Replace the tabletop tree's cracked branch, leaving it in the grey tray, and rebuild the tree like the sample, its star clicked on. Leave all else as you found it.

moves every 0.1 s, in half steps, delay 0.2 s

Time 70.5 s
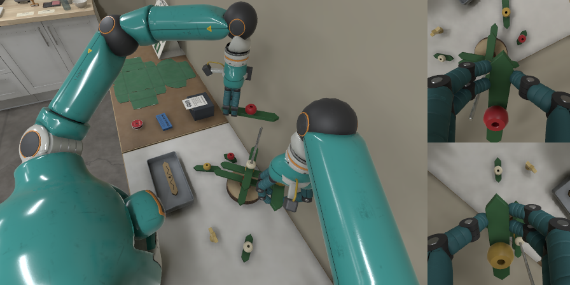C551 R538610303497600501405497530020t500480645i512518646m488517646e535571230 L516604369501600496520503598020t500521644i512484646m488483646e442563385

L530512468500506500500
L518512486
hold
hold
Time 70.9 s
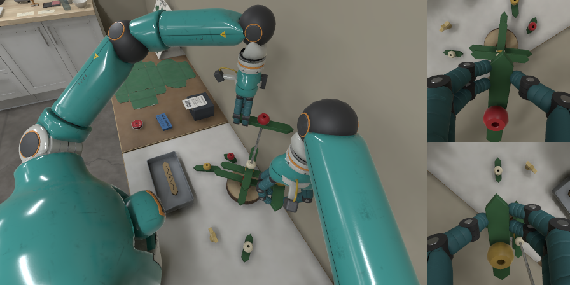C551 R538611303497600501405497530020t500480645i512518646m488517646e535571230 L523604359501600496527503596020t500521644i512484646m488483646e450562378

hold
L498508499
L498514499
L500516500
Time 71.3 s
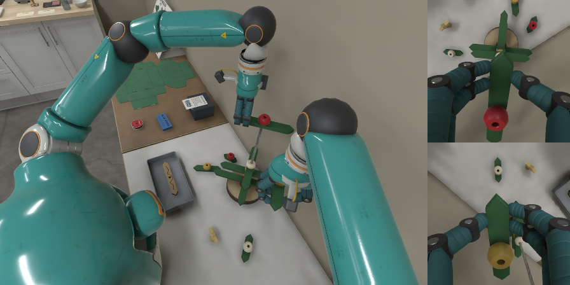C551 R537610303497600501405497530020t500480645i512518646m488517646e535571230 L523604359501600496527503596020t500521644i512484646m488483646e451562377

L500514500e497498500
hold
hold
hold
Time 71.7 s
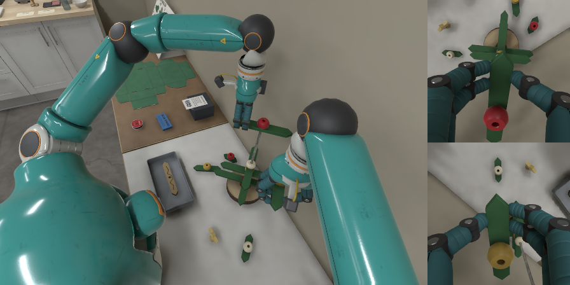C551 R538610303497600501405497530020t500480645i512518646m488517646e535571230 L522607359501600496527503596020t500521644i512484646m488483646e450563378

hold
L499504502499500502500
L499508502
L499514502t500481493i500514495m500516493
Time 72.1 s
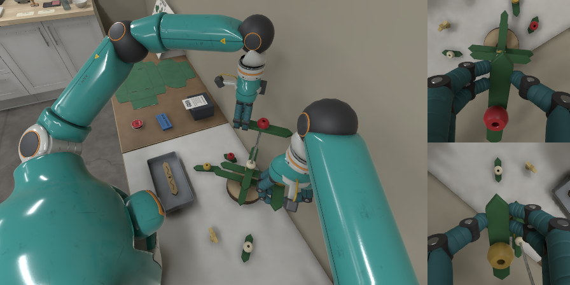C551 R538611303497600501405497530020t500480645i512518646m488517646e535571230 L522607359501600496527504596020t500521644i512484646m488483646e450563378

L500518500
L500528500
L500540500
L500556500
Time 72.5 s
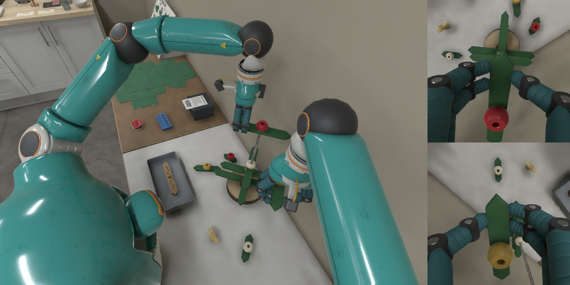C551 R538610303497600501405497530020t500480645i512518646m488517646e535571230 L522611359501600496527504596020t500521645i512484646m488484646e450564379

L500570500
L500578500
L500580500
L500580500
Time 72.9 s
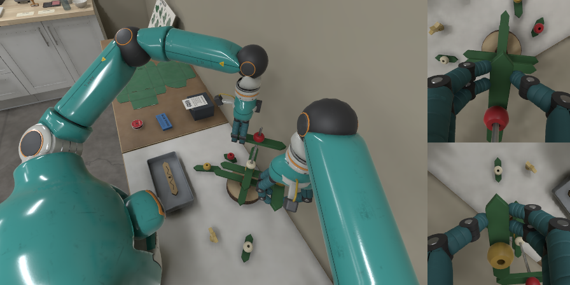C551 R538610303497600501405497530020t500480645i512518646m488517646e535571230 L522625359501600496527504596020t500521645i512484646m488484646e450568383

L500578500
L499572502
L499564502
L499548502
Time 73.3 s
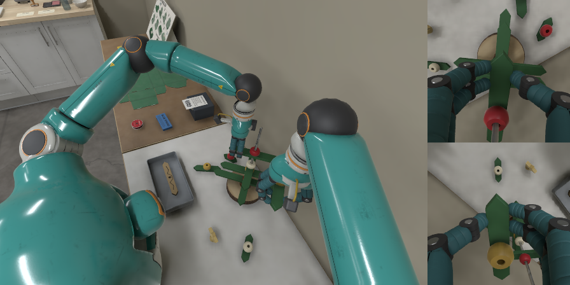C551 R538610303497600501405497530020t500480645i512518646m488517646e535571230 L522642359500600495527504596020t500521645i512484646m488484646e452575386

L500528500
L500512500
hold
hold
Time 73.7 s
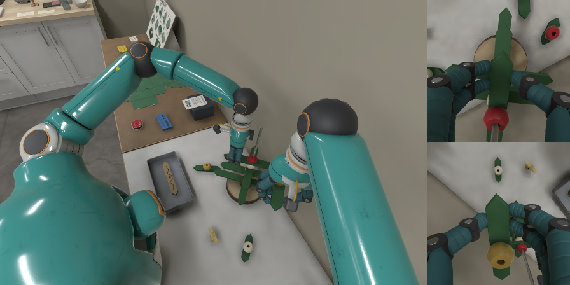C551 R538610303497600501405497530020t500480645i512518646m488517646e535571230 L522651359501600495527504596020t500521645i512484646m488484645e453579388

Lt500486495i500511496m500512495
Lt500495499i500504499m500504499
Lt500501500i500499500m500499500
Lt500502500i500498500m500498500
Lt500503500i500497500m500497500
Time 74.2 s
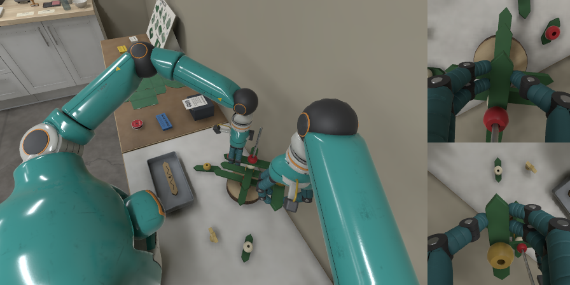C551 R538611303497600501405497530020t500480645i512518646m488517646e535571230 L522651359501600495527504596021t500522645i512484647m488483646e453580388

Lt500504500i500496500m500496500
Lt500510500i500487500m500489500
L500500500t500507500
Lm500492501
hold
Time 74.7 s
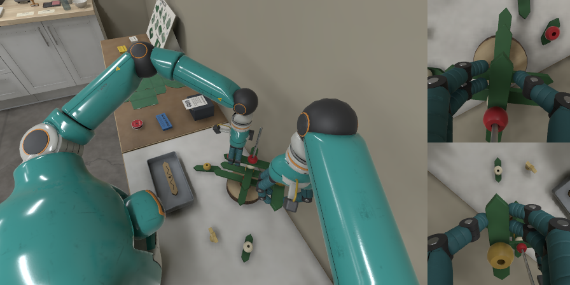C551 R538611303497600501405497530020t500480645i512518646m488517646e535571230 L522651359501600495527504596032t500528645i512478647m488478646e453580388

hold
Lm500499500
R500498503
R500494520
R497488543 L497498500
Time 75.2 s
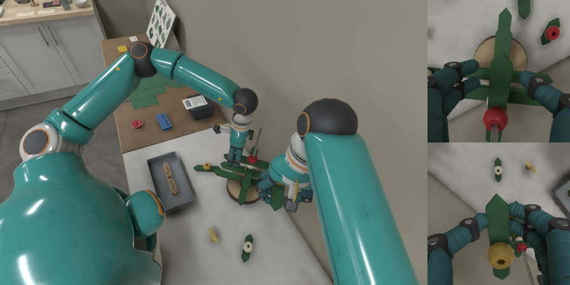C551 R538610303497600501405497530020t500480645i512518646m488517646e535571230 L522651359501600495527504596045t500532645i512469647m488470647e453580388

R494476569503500500500 L483492505
R492466588 L469486511
R490466597503502500500e475482597 L456488514
R486472601503502500500e465484600 L448500515499496502500e457484525
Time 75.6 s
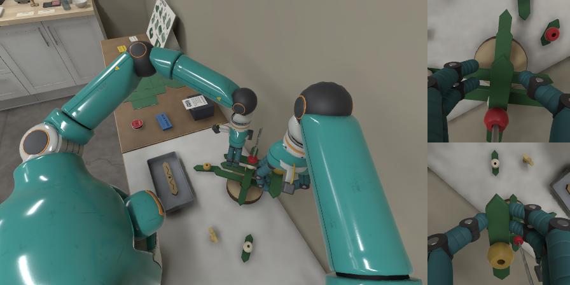C551 R537607312497600502405497530020t500480645i512518646m488517646e534570239 L521651359501600496527504596046t500532645i512469647m488469647e452579389

R480486599503500500500e463494596 L441526520499492502500
R477502591503500500500e465502587 L436550526500488500500
R486516570503500500500e475510564 L437570532502486501500
R497516546 L443576537502486501500
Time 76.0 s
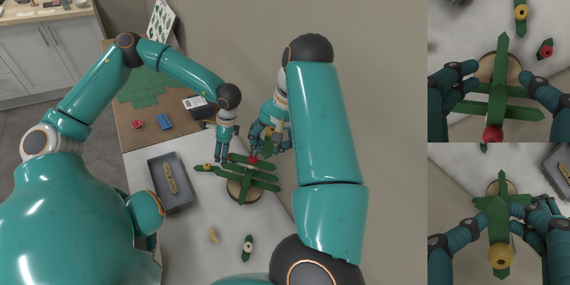C551 R534601334496600503405496531020t500480645i512518646m488517646e527567262 L510651363501600495524504597046t500532645i512469647m488469647e442576395

R501510521 L449580536500486503500
L453586534500486503500
L461586533502486501500
L469582529502488501500
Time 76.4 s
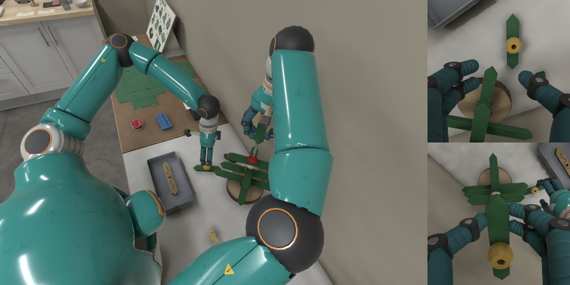C551 R532605345496600504405495531020t500480645i512518646m488517646e523569272 L497668371500600496513504599046t500532645i512469647m488469647e434582402

L481564518500494500500e499526507
L492544507500498500500e506516502
L499522502
hold
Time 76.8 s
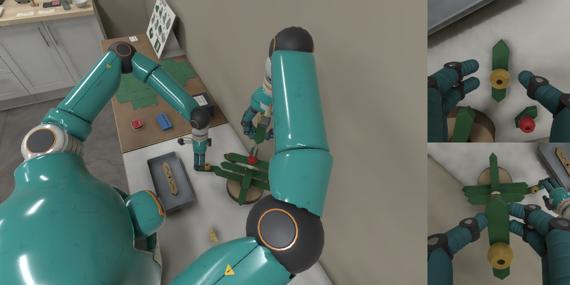C551 R532605345497600504405496531020t500480645i512518646m488517646e523569272 L490685377500600497505504600046t500532645i512469647m488469647e431589406

R500498500
hold
hold
hold
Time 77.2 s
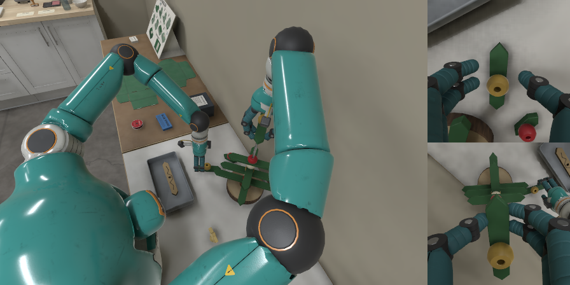C551 R532605345497600504405495531020t500480645i512518646m488517646e523569272 L490688377500600497505503600046t500532645i512469647m488469647e432590406

R500508500 L498520499500498500500i500501500m500501500
R497514500 L498536496t500494499i500505499m500505499
R500514500 L497536498t500497500i500504500m500503500
R500512500 L500526500t500495499i500504499m500504499
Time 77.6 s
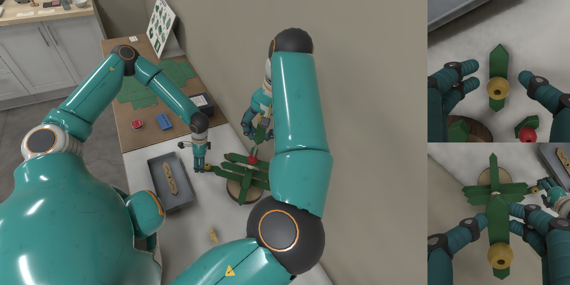C551 R532606345497600504405496531020t500480645i512518646m488517646e524569272 L489691377499600497504503600045t500532645i512469647m488470647e433591406

L500514500t500488497i500510498m500510498
Lt500498500i500502500m500502500
Lt500502502i500498501m500498501
Lt500506502
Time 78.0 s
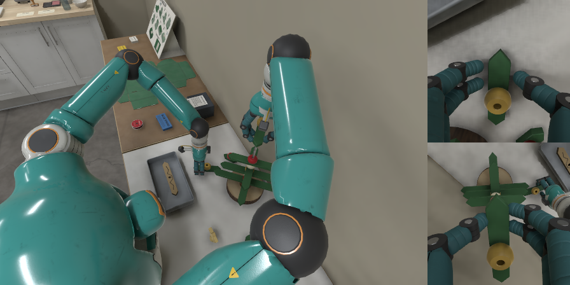C551 R532608345497600504405495531020t500480645i512518646m488517646e525571271 L489696377500600497504503600029t500523643i512477645m488477645e435595406

L500502500t500498501i500503501m500503501
R498504499499500502500 L500506500t500495500
R498510499498500503500 L500510500
R498516499 L500508500t500495500i500506500m500505500
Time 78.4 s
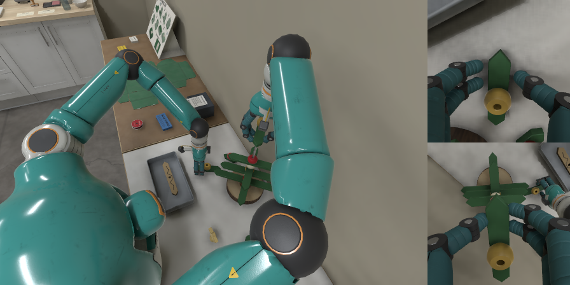C551 R532608345497600504405495531020t500480645i512518646m488517646e525571271 L489696377500600497504503600033t500525645i512475647m488475647e435595406

R500520500 Li500506500m500506500
R500528500 Lt500496501i500506500
R500540500 Lt500499500i500502499m500501499
R501556498 Lt500491497i500506497m500506497
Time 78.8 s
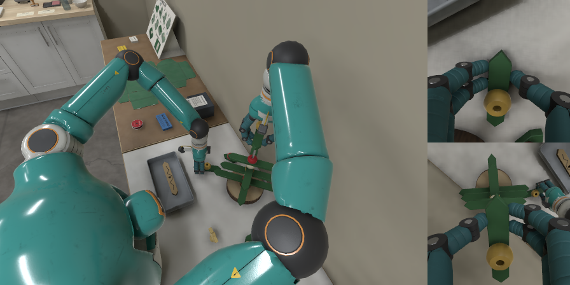C551 R532612345495600503405495531020t500480645i512518646m488517646e526572271 L489697377500600497504503600023t500522645i512481647m488481647e435595406

R503572500e519526489 Lt500483493i500512495m500512495
R503580500e517528491 Lt500478491i500516494m500516494
R500576500e518530494
R500574500500498500500e518532496 Lt500480492i500516494
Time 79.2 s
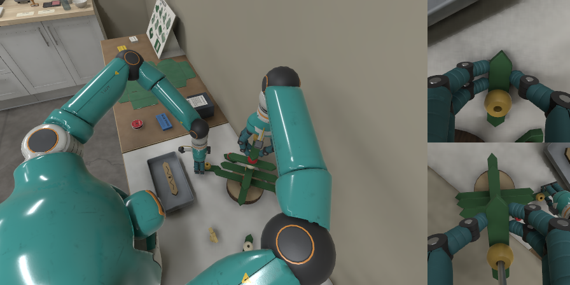C551 R532626345495600503405495531020t500480645i512517646m488517646e529577269 L489697377500600498504502600021t500520645i512483646m488482646e435595406

R500566500e514530498
R500546500
R500526500
R498514499
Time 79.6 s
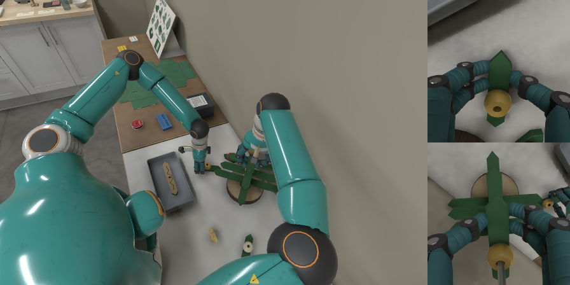C551 R532641345495600503405495530020t500480645i512517646m488517646e533584268 L489697377500600498504502600020t500520645i512483646m488482646e435595406

L500504497
L498490496
L497476498
Ri500486496m500484494 L500466500
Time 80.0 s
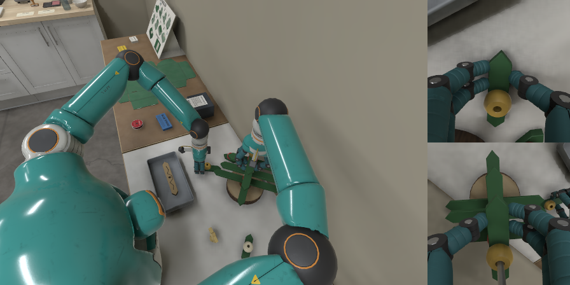C551 R532644345495600503405495530019t500481645i512517646m488517646e534586268 L489697377500600497504503600018t500519644i512484646m488483646e435595406

L500468500t500483493i500515495m500514495
Ri500486495 L500482500i500515494
Ri500485494 Lt500482492
L500500500m500515494
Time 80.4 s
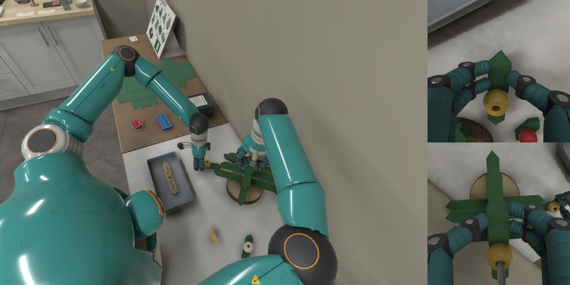C551 R532644345495600503405495530019t500481645i512517647m488517646e534586268 L489690377500600497504503600016t500517644i512484646m488484646e433592406

hold
Rt500515494i500488496m500487495 L500496500
Rt500506498i500496499m500495499 L502482504
Rt500499500i500501500m500501500 L505460509500502500500
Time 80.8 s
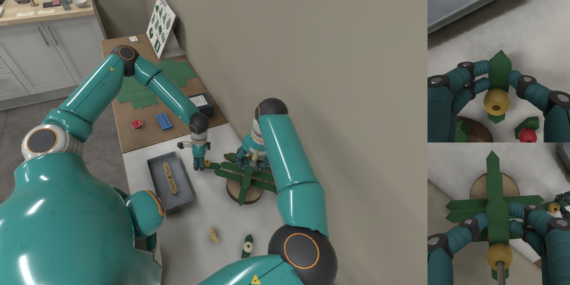C551 R532644345495600503405495530020t500480645i512518647m488517646e534586268 L489690377500600497504503600018t500518645i512483646m488483646e432591406

Rt500498500i500502500m500502500 L510436513498504499500e482466496
Rt500497500i500503500m500503500 L513418516500506497500
Rt500497500i500504500m500504500 L515408517501506498500
R500500497t500489500i500511500m500512500 L514406514500506500500
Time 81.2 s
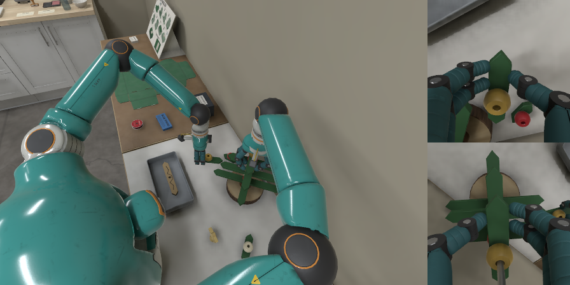C551 R532643345495600503405495530025t500478645i512520647m488519647e534586268 L491679379500600496506504600019t500519645i512483646m488482646e430587406

R495494483t500492500 L515406510498506499500
R490488467t500498500i500503500m500503500 L515408507498506499500
R481498450t500495500i500506500m500506500 L513406500500506500500
R477514436 L514406496500506500500
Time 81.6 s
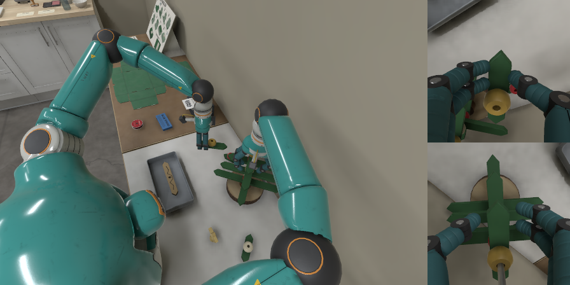C551 R531643342495600503405495530043t500469645i512529647m488529647e534586266 L494658382502600496511504599020t500519645i512483646m488482646e425579405

R480538426e522502433 L515408491500506500500e500462480
R486556420497500500500 L515408484501506498500
R495566419 L517406478501506498500
R504570424 L520408475498508499500
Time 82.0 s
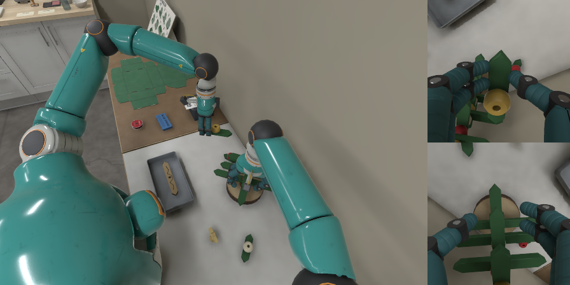C551 R527648328496600503405495530050t500465645i512533647m488533647e539585254 L497637381502600496515504599020t500519645i512483646m488482646e424572402

R514574430498500499500 L525410469498508499500
R520576432 L530410462500506500500
R521574435e508528445 L535414456500506500500
R519574434e504524447 L542422449500506497500
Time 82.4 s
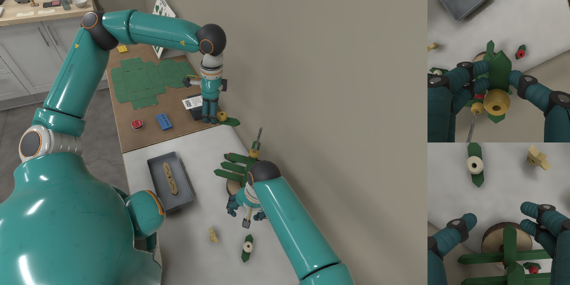C551 R528664311497600502405496530051t500465645i512533647m488533647e543591239 L502616374503600495521504598020t500519645i512483646m488482646e427565396

R515574436 L554440448500506497500
R511570445498500499500 L567458451500506500500
R506560464 L577490464500506500500
R502544484 L577514477500506497500
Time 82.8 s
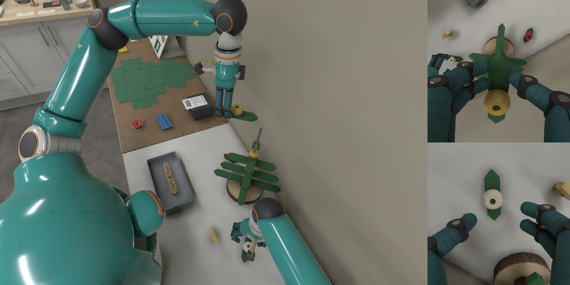C551 R532680297497600502405496530051t500465645i512533647m488533647e544597226 L512601363504600495526504597020t500519645i512483646m488482646e437559386

R500522497 L561522487
R499506502 L540520491
L519512495
R500500500
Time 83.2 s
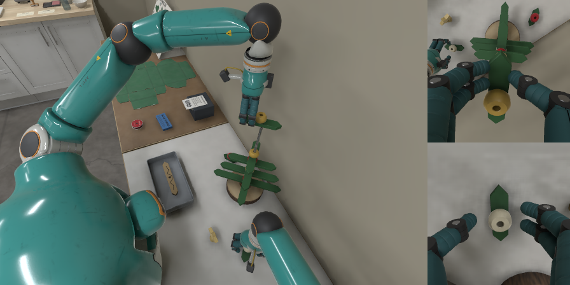C551 R533688293497600501405497530051t500465645i512533647m488533647e544602224 L527603358504600494529504596020t500519645i512483646m488482646e452562375

hold
hold
R498518499500502500500t500504500i500497500m500497500 L497506500
R497534498t500505499i500495499m500496499 L496510499
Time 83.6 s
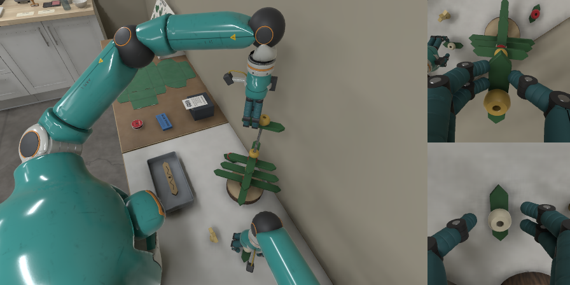C551 R532688293497600501405497530051t500465645i512533647m488533647e544602224 L529604357504600494529504596020t500519645i512483646m488482646e455563373

R497536498500502500500t500503500i500497500m500497500 L497512500
R498528499t500506499i500494499m500495499 L500512500
R500516500t500500501i500501500m500499500 L500508500
Ri500501500
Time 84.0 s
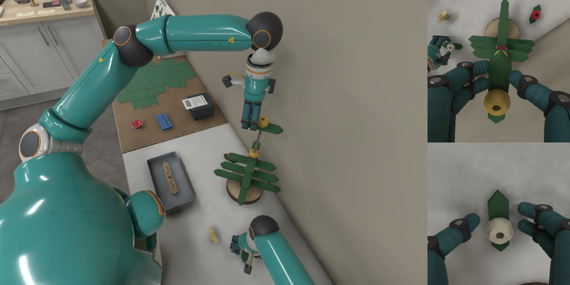C551 R532695293497600501405497532044t500469645i512530647m488530647e545606224 L528606357505600495529504596020t500519645i512483646m488482646e454563375

hold
Rt500499500m500501500
R500500500t500505500i500496500m500496500
R500506500t500511500i500489500m500489500 L500504500
R500512500t500506498i500496499m500496499 L502508501497502500500
R500510500t500503500i500498500m500498500 L502514501
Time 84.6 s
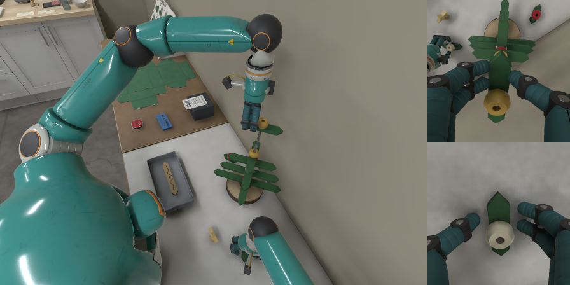C551 R532696293497600501405497531042t500470646i512529647m488529646e545607225 L528607357505600494529504596020t500519645i512483646m488482646e454564375

Rt500502500i500499500m500499500 L502518501
Rt500510498i500492499m500493499 L500528500
Rt500517494i500486496m500486496 L500542500
Rt500521492i500484495m500484495 L500560500e498512516
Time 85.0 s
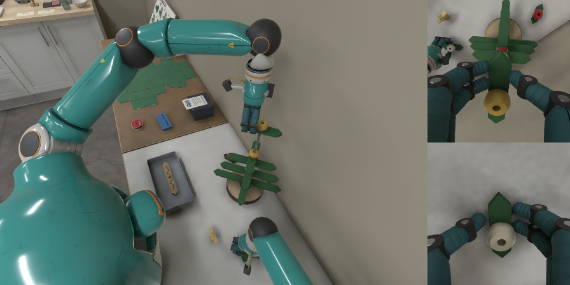C551 R532697293498600501405498532030t500476645i512524646m488523646e545607225 L528610357504600493529505595020t500519645i512483646m488482646e454565376

Ri500486495 L500574500
Ri500486495m500486495 L500574500500502500500
L500566503
L500548503
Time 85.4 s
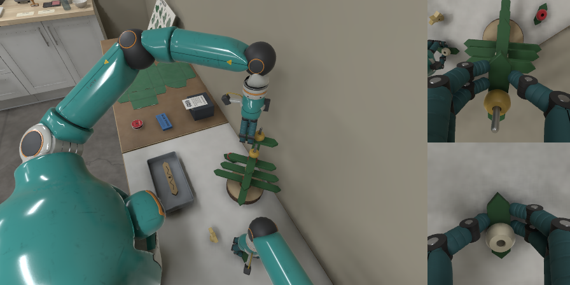C551 R532697293498600501405498531020t500482644i512519646m488519646e545608225 L528623357504600493529505595020t500519645i512483646m488482646e454568380

L500530500
L500512500
L500504500
hold
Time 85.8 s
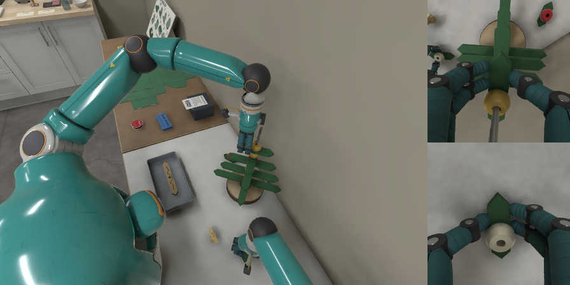C551 R532697293498600501405498531020t500482644i512519646m488519645e545608225 L528634358504600493530505595020t500519645i512483646m488482646e454573383

hold
hold
R498502499
R498490499
R498476499
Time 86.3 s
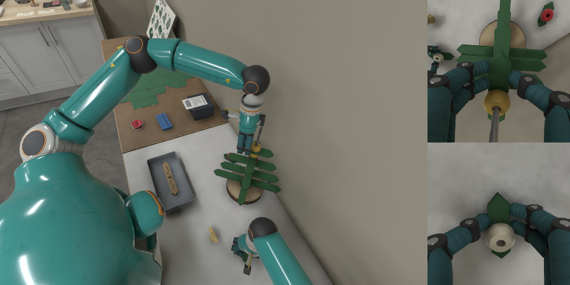C551 R532697293498600501405498531020t500482644i512519646m488519645e545608225 L528634358504600493530505595020t500519645i512483646m488482646e454573383

R500466500e497474495
R498470499
R498482499
hold
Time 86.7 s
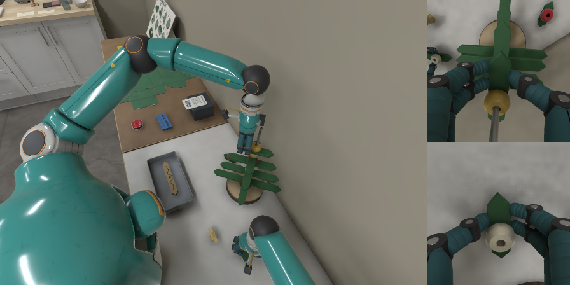C551 R532693293497600501405497532020t500482644i512519646m488519645e544605224 L528634358504600493530505595020t500519645i512483646m488482646e454573383

hold
hold
R501480511 Lt500489496i500509497m500509497
R501458521 Lt500499500i500501500m500501500
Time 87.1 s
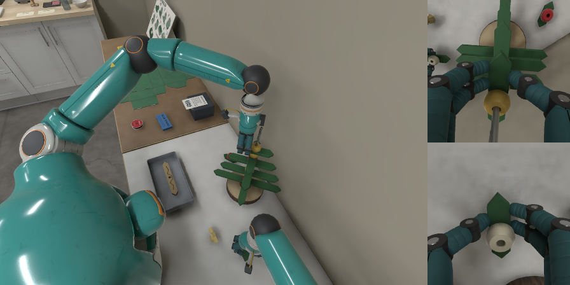C551 R532690293497600501405497531020t500482644i512519646m488519645e544603224 L528634358504600493530505595020t500519645i512483646m488482646e454573383

R502438532 Lt500501500i500499500m500499500
R503424538 Lt500502500i500497500m500497500
R502414540 Lt500503500i500496500m500496500
R502414537e493456525 L496500502t500508500i500491500m500491500
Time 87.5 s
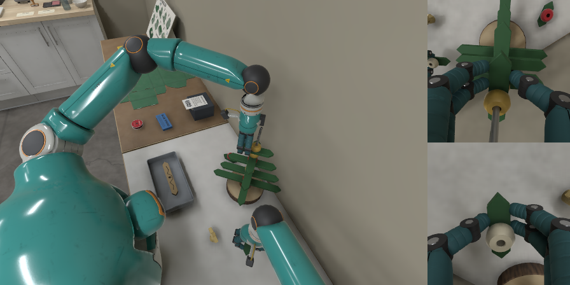C551 R532682297497600501405497532020t500482644i512519646m488519645e544599226 L528634358504600493530505595023t500521646i512481647m488481647e454573383

R503414535 L481492505t500510500i500489500m500490500
R503416535 L463488512t500503500i500497500m500497500
R502414537502500501500 L448506520500504500500t500507500i500492500m500492500
R500414536 L442534528502508501500
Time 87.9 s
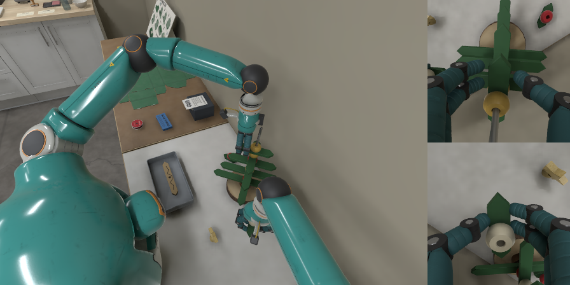C551 R533663305497600501405497532020t500482644i512519646m488519645e543590231 L527634358504600493530505595037t500528646i512474647m488474647e453572384

R497414536e486460530 L440560537500510503500
R497414536e482458532 L444576545500510503500
R498416534501500498500e482462532 L457582555500512503500m500499500
R500416533 L476580563502512504500
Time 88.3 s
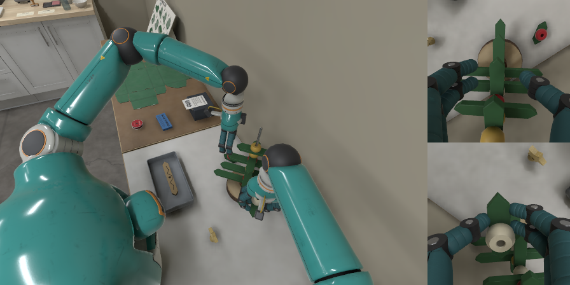C551 R533643313497600502405496531020t500482644i512519646m488519645e540583237 L514640364503600494535505594050t500534646i512467647m488467647e442573393

R500418533 L505578568502512504500
R498414534 L534570570503512502500
R497414539 L549574564503512502500
R498418544e467464555 L551580555503512500500
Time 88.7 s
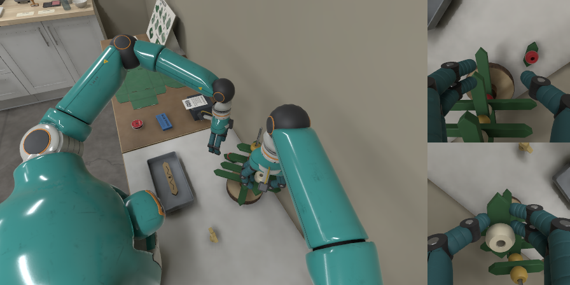C551 R532624321497600503405496531020t500482644i512519646m488519645e536575245 L509658378500600495543505590051t500535646i512466647m488466647e439582400

R500422558e460466570 L541588542503512500500
R500434574501498498500e452476587 L526592528503510500500
R506468583 L513578516503506500500
R508494583 L508548506
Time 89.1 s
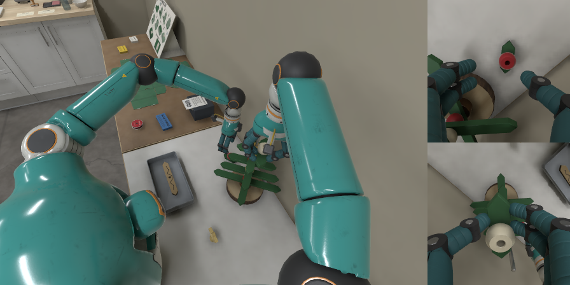C551 R532606331497600503405496531020t500482644i512519646m488519645e529567258 L519675390498600496551504586052t500535646i512466647m488466647e449595398

R509518566 L500530500
R509520543 L500510500500500500500
R507512521
hold
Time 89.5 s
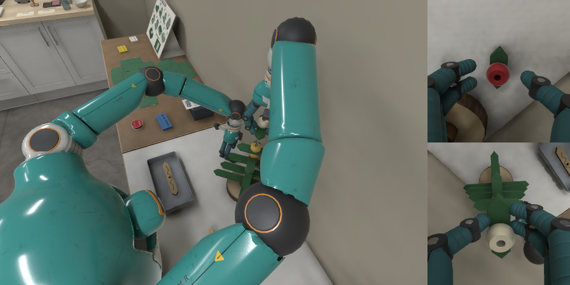C551 R534603348497600502405496530020t500482644i512519646m488519645e519569278 L521688392498600497554503584052t500535646i512466647m488466647e452603396

hold
hold
R502506501 L498518499t500496500i500504500m500504500
R500512503 L498536499t500495499i500505499m500504499
